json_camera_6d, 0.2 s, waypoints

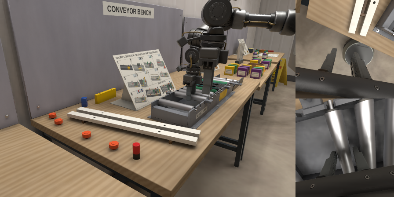R 216 -7 1023, -1 94 33, 59 -26 77, 39. L 179 -32 608, -1 94 33, 41 -30 86, 39. Base. Camera 1214, 1 -95 -33
{"right": {"position": [0.216, -0.007, 1.023], "rotation": [-0.811, -0.202, 0.550, 0.586, -0.262, 0.767], "gripper": 0.039}, "left": {"position": [0.179, -0.032, 0.608], "rotation": [-0.911, -0.141, 0.387, 0.412, -0.295, 0.862], "gripper": 0.039}, "base": [0.000, 0.000, 0.000]}

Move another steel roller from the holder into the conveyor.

{"right": {"position": [0.216, -0.007, 1.023], "rotation": [-0.811, -0.195, 0.552, 0.585, -0.262, 0.767], "gripper": 0.039}, "left": {"position": [0.179, -0.031, 0.608], "rotation": [-0.911, -0.140, 0.387, 0.412, -0.295, 0.862], "gripper": 0.039}, "base": [0.000, 0.000, 0.000]}
